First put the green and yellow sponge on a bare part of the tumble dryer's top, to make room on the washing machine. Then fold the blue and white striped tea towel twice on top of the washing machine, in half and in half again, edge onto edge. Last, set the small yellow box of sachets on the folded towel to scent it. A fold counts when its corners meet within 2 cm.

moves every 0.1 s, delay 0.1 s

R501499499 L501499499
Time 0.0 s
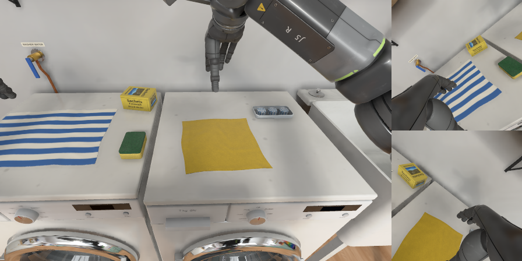C539 R512545361500600500497500600096t515488623i521606624m504606625r487607622l472604602e574533303 L402547326500600500503500400096t515512623i521394624m504394625r487393622l472396602e368546250 E498530

E510501
E535502
E570503
E600505
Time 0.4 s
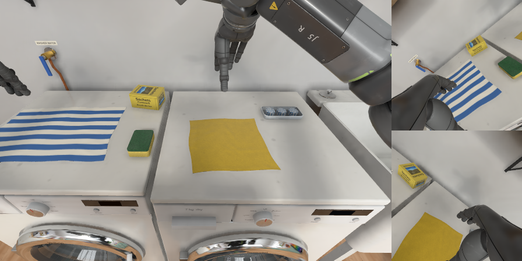C540 R521545360500600500504500600096t515488623i521606624m504606625r487607622l472604602e579533298 L409547333500600500496500400096t515512623i521394624m504394625r487393622l472396602e370546259 E502530

E616506
E612506
E589504
hold
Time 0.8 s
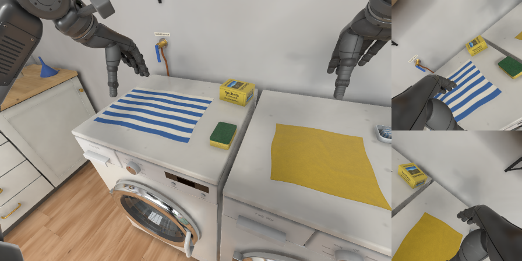C540 R576545338500600500548500588096t515488623i521606624m504606625r487607622l472604602e602533256 L464547363500600500452500412096t515512623i521394624m504394625r487393622l472396602e397546313 E529531

hold
hold
hold
hold
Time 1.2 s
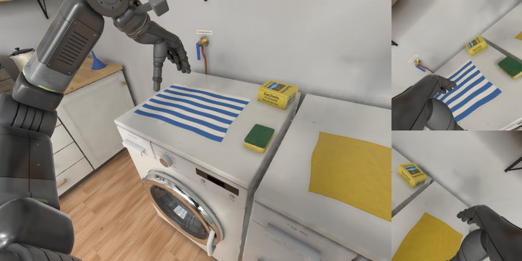C539 R590545327500600500559500581096t515488623i521606624m504606625r487607622l472604602e604533243 L482547367500600500441500419096t515512623i521394624m504394625r487393622l472396602e409546326 E536532

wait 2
R493502504501500501500
R484505510502500503500
R474510517503500504500
R467512522504500505500
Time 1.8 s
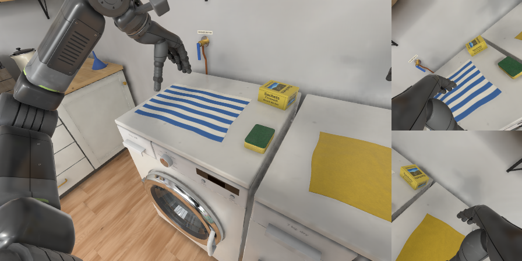C539 R587546329498600501559500581096t515488623i521606624m504606625r487607622l472604602e603534245 L482547367500600500441500419096t515512623i521394624m504394625r487393622l472396602e409546327 E536532

R463514525505500505500
R462514526505500506500 L500498498
R461515527505500506500
R462516527505500506500
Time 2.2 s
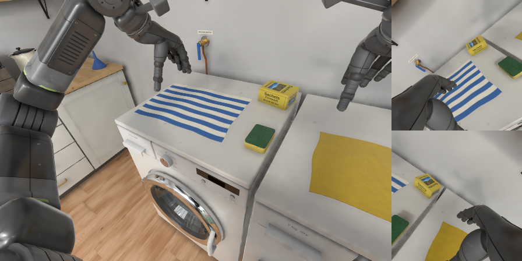C539 R572552340491599507559500581096t515488623i521606624m504606625r487607622l472604602e596537252 L482547367500600500441500419096t515512623i521394624m504394625r487393622l472396602e409546326 E536532

R464520525505500506500
R466525524505500507500e480520518
R469532521504500505500e483518514
R474537517503500503500e487508509
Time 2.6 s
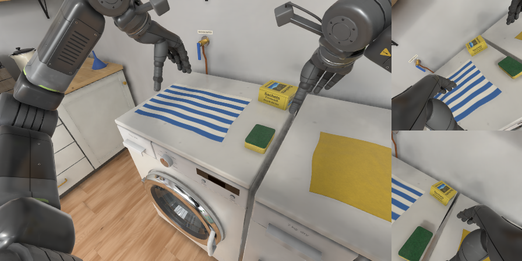C539 R556561352482597513559500581096t515488623i521606624m504606625r487607622l472604602e588542260 L482547367500600500441500419096t515512623i521394624m504394625r487393622l472396602e409546326 E536532

R480538512e491501505
R487536508e493499504
R492530505e495498502
R496519502e497497501
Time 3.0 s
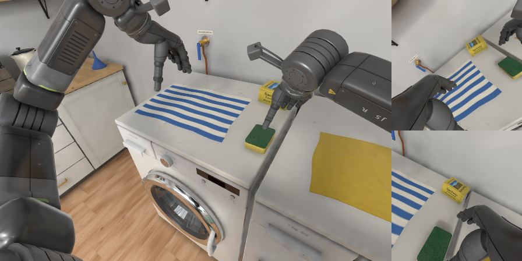C539 R547577358479597515559500581096t515488623i521606624m504606625r487607622l472604602e584544263 L482547367500600500441500419096t515512623i521394624m504394625r487393622l472396602e409546326 E536532

R498509499e498498501
R500503498e499500500
hold
hold
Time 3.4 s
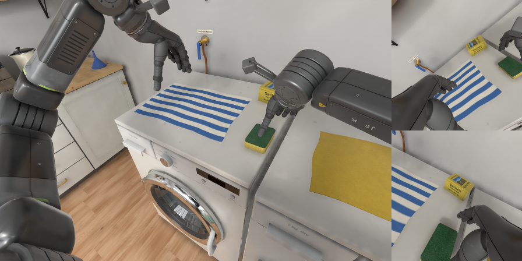C539 R546583359479597515559500581096t515488623i521606624m504606625r487607622l472604602e583543263 L482547366500600500441500419096t515512623i521394624m504394625r487393622l472396602e409546326 E536532

hold
hold
R500497498
hold
hold
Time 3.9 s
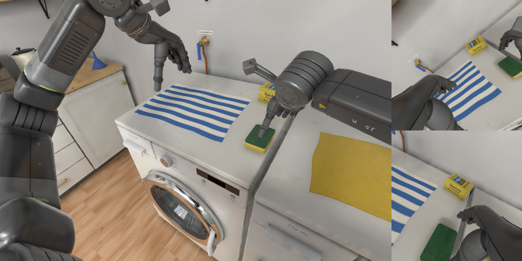C539 R546583359479597515559500581096t515488623i521606624m504606625r487607622l472604602e583543263 L482547367500600500441500419096t515512623i521394624m504394625r487393622l472396602e409546326 E536532

hold
R499506500
R497514501
R495520502
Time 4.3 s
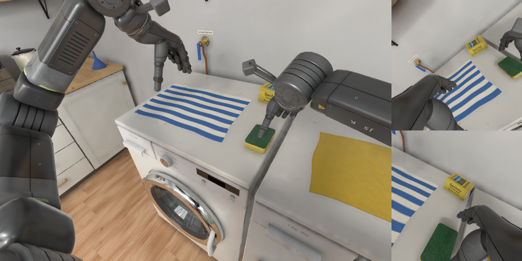C539 R546584359479597516559500581096t515488623i521606624m504606625r487607622l472604602e583543263 L482547367500600500441500419096t515512623i521394624m504394625r487393622l472396602e409546326 E536532

R495522502
R495523502
R495522502t500502501i500498501m500497500r500497500l500498501
R496518502t500508501i500492501m500492500r500492500l500494503
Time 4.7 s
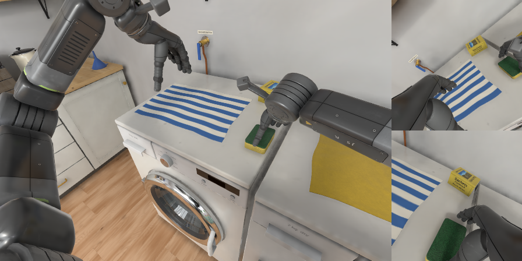C539 R543594361479597515559500581096t515488623i521606624m504606625r487607622l472604602e581548265 L482547367500600500441500419096t515512623i521394624m504394625r487393622l472396602e409546326 E536532

R497514501t500511501i500489501m500488500r500489500l500492504
R498507500t500507501i500494500m500495500r500495500
Rt500506500i500496500m500495500r500496500
Rt500507501m500498500r500494500l501496502
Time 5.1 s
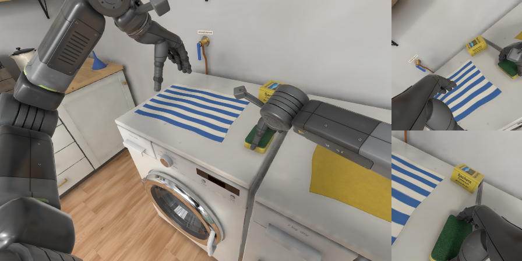C539 R542599362479597516559500581088t515495624i521597625m504598625r488597622l472596606e580551266 L482547367500600500441500419096t515512623i521394624m504394625r487393622l472396602e409546326 E536532

Rt500511501i500495501m500497500
Rt500515501i500492501m500496500r500495500l500496502
R500500498t500513501i500493501r500496500
Rt500510501r500496500l500498501
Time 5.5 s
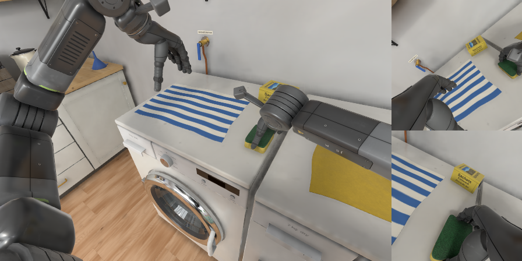C539 R542599362479597516559500581078t515501624i521593626m504595625r487593621l472592608e580552266 L482547367500600500441500419096t515512623i521394624m504394625r487393622l472396602e409546326 E536532

Rt500506500m500497500r500495500l500498501
Rt500504500i500498500
R500499498t500502500m500498500
R500493498
R500485498t500503500i500498500r500497500
R500478499t500503500
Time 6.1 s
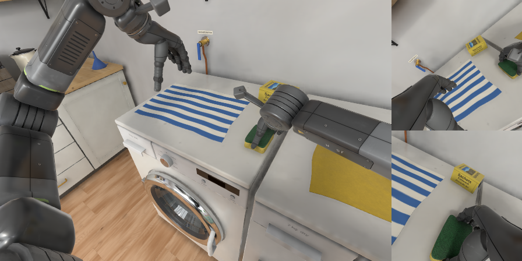C539 R542598362479597516559500581078t515501624i521593625m504593625r487590621l472590609e580551266 L482547367500600500441500419096t515512623i521394624m504394625r487393622l472396602e409546326 E536532

R501476499i500499500
R500479498
R501485498
R500491499t499504500
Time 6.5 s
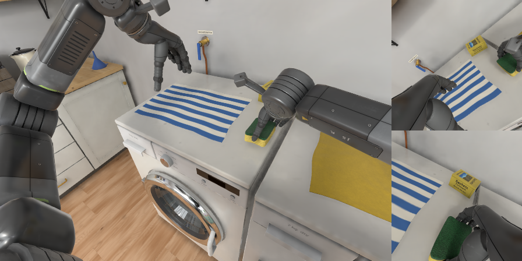C539 R542590362479597516559500581079t516499624i521593625m504593625r487590621l472590609e580547265 L482547367500600500441500419096t515512623i521394624m504394625r487393622l472396602e409546326 E536532

Rm500499500
Rr500497500l500499500
hold
R502498497
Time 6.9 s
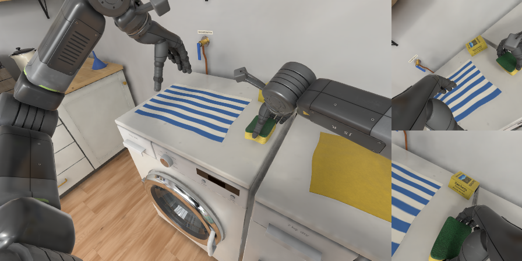C539 R542588362479597515559500581079t515500624i521593625m504593625r487590621l472590609e579546265 L482547367500600500441500419096t515512623i521394624m504394625r487393622l472396602e409546326 E536532

R506498490
R512497482
R518496473
R523495466
